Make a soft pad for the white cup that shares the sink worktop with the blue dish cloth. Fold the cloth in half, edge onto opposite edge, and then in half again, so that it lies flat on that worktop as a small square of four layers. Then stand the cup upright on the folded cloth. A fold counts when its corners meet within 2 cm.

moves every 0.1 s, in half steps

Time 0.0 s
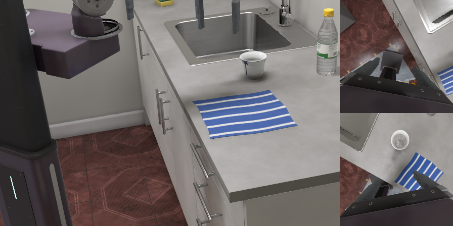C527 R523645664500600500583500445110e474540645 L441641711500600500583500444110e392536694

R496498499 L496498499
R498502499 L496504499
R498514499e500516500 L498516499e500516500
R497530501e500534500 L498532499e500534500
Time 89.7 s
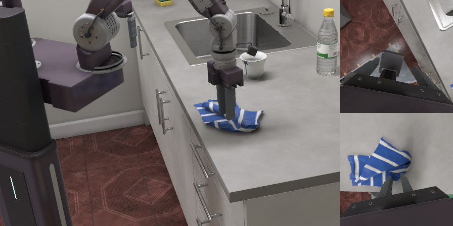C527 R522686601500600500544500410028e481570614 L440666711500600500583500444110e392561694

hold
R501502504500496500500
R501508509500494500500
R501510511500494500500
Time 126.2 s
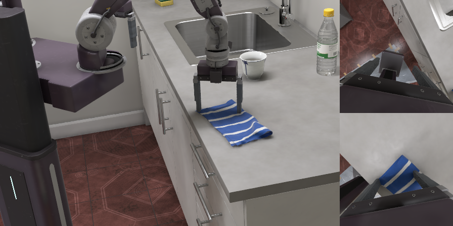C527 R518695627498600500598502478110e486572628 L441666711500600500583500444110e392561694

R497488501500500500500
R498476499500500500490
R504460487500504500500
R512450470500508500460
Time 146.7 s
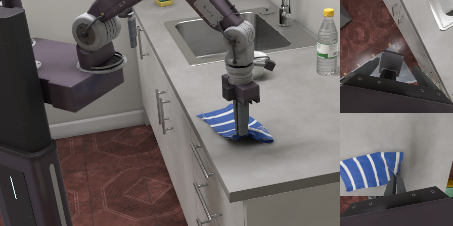C527 R529688577500600500542500409006e485580601 L441666711500600500583500444110e392561694

R484530484494500498500
R492522493
R494516498
R497510501
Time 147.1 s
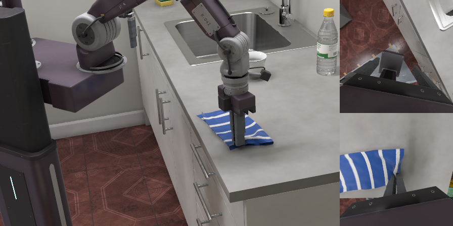C527 R527693575501600498542498409006e486582600 L440666711500600500583500444110e392561694

hold
hold
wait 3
R498500499
hold
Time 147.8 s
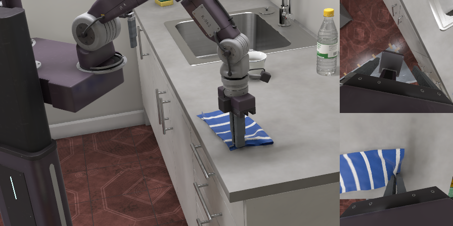C527 R527694575501600498542498409006e486582599 L440666711500600500583500444110e392561694

R497502501
hold
R499502502
hold
hold
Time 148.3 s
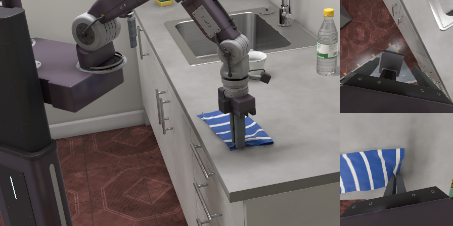C527 R527695575501600498542497409006e486582599 L440666711500600500583500444110e392561694

hold
R497502501
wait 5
R498502499500500500507
hold
R499500497500500500516
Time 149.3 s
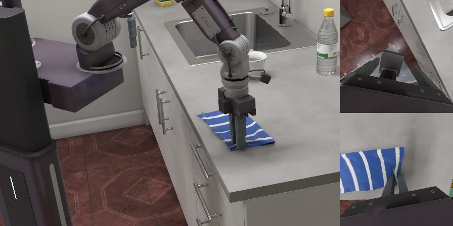C527 R527695574501600498542497409022e487582599 L440666711500600500583500444110e392561694

R502500494
R503498490501500498510
R503498490
R503500490500500500509
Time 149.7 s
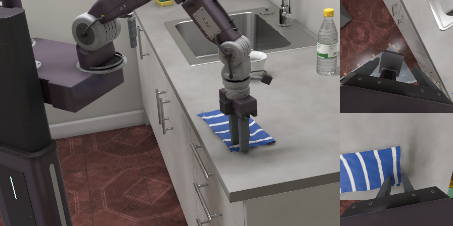C527 R528695573502600498542498409032e486583598 L441666711500600500583500444110e392561694

R504500489
R504498487
R503496490
hold
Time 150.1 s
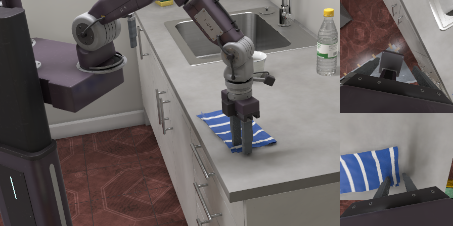C527 R529695570501600498542498409041e487585597 L441666711500600500583500444110e392561694

hold
hold
R497492501
R498484499
R498474499
